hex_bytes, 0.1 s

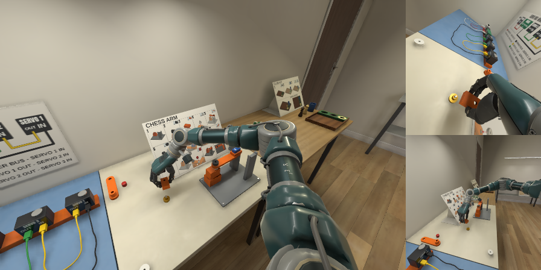R -163 521 436, 0 100 -2, -93 -1 -36, 25, tips 15 25 124, 24 65 125, 6 66 125, -10 41 57, -22 40 52. Base. Head -44 33. Camera 1374, 0 54 84, 100 0 0

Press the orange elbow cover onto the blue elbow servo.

7C66C4778816826935E34800800800800800800800800800800800800800800800800800800800800
